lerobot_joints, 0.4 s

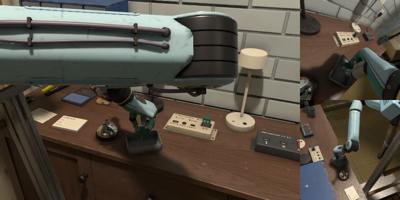R joints -28 92 62 123 40 -87 -55, 341 430 861, 0 0 -100, 81 59 0, 5, tips 15 33 124, 16 60 126, 7 45 63, -10 43 56, -22 42 51. Torso joints 797. Camera 625 -207 1347, -33 81 -48, 92 38 0
{"j1.pos": -27.6, "j2.pos": 91.8, "j3.pos": 61.6, "j4.pos": 122.6, "j5.pos": 40.2, "j6.pos": -87.4, "j7.pos": -54.9, "grip.pos": 5, "thumb_x.pos": 15.0, "thumb_y.pos": 32.7, "thumb_z.pos": 124.1, "index_x.pos": 15.5, "index_y.pos": 59.8, "index_z.pos": 125.5, "middle_x.pos": 6.9, "middle_y.pos": 45.3, "middle_z.pos": 62.6, "ring_x.pos": -10.0, "ring_y.pos": 43.1, "ring_z.pos": 55.6, "little_x.pos": -21.9, "little_y.pos": 41.8, "little_z.pos": 50.7, "t1.pos": 797.0}

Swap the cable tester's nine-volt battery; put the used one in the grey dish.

{"j1.pos": -28.2, "j2.pos": 94.6, "j3.pos": 59.0, "j4.pos": 120.2, "j5.pos": 36.9, "j6.pos": -86.2, "j7.pos": -54.3, "grip.pos": 5, "thumb_x.pos": 14.9, "thumb_y.pos": 32.5, "thumb_z.pos": 124.0, "index_x.pos": 15.6, "index_y.pos": 60.1, "index_z.pos": 125.4, "middle_x.pos": 6.9, "middle_y.pos": 45.3, "middle_z.pos": 62.5, "ring_x.pos": -10.2, "ring_y.pos": 43.4, "ring_z.pos": 55.5, "little_x.pos": -21.5, "little_y.pos": 41.8, "little_z.pos": 50.7, "t1.pos": 797.0}
